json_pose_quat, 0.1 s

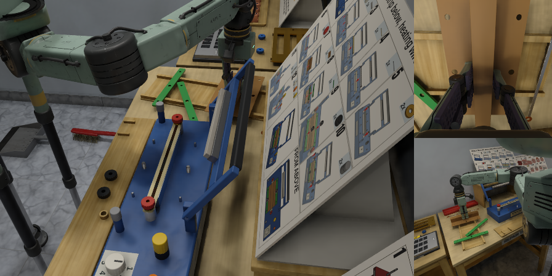R 714 116 53, 0 0 -100, 99 -17 0, 26. Base. Camera 793 -822 660, -13 76 -64, 99 14 -4
{"arm": {"position": [0.714, 0.116, 0.053], "rotation": [0.001, -0.765, -0.644, 0.000], "gripper": 0.026}, "base": [0.000, 0.000, 0.000]}

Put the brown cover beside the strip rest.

{"arm": {"position": [0.713, 0.115, 0.050], "gripper": 0.021}}
